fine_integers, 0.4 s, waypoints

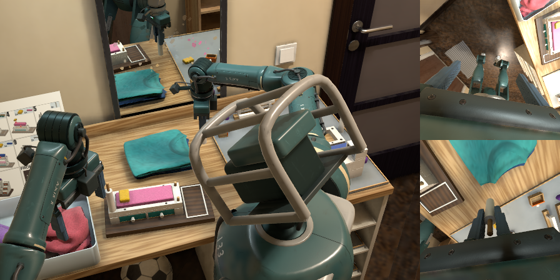R 472 -531 164, 0 0 -100, 43 -90 0, 19. L 406 95 435, 0 0 -100, 0 -100 0, 110. Base. Camera -135 588 1205, 35 -67 -65, -89 -45 -1
47157,-53108,16379,-30645,-6868,-18,1869,40581,9521,43483,31411,18,-6,11000,0,0,0

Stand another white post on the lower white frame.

51854,-44326,17233,-27797,-14516,-48,893,40580,9525,43465,31412,15,3,11000,-2,-17,-1
